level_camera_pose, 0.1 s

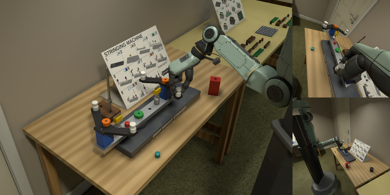R 142 702 1009, -1 100 -2, -99 -1 -12, 3, tips 19 42 148, 21 73 149, 9 54 75, -14 52 68. Base. Camera 895, 0 59 81, 100 -1 0
R536676502499600498401499488003t500500500i500500500m500500500r500500500 B500500500

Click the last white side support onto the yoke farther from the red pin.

R536675503499600499401499487000t498524491i504478492
